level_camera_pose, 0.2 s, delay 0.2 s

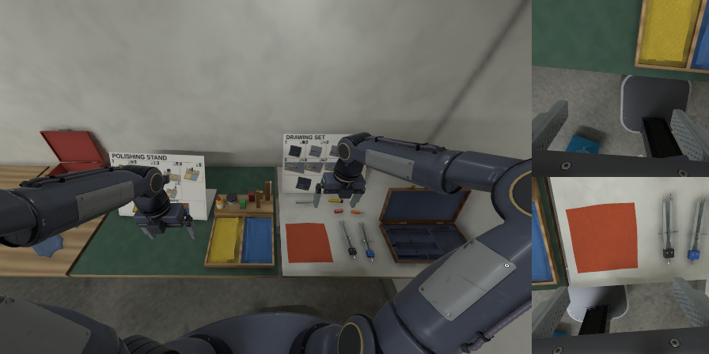R 223 529 405, 0 100 0, 100 0 1, 110. L -274 541 303, 0 100 -1, 100 0 0, 110. Base. Camera 812, 0 71 71, 100 0 0
R556632351500600500600500501110 L432635326500600499600500500110 B500500500

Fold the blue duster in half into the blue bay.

done
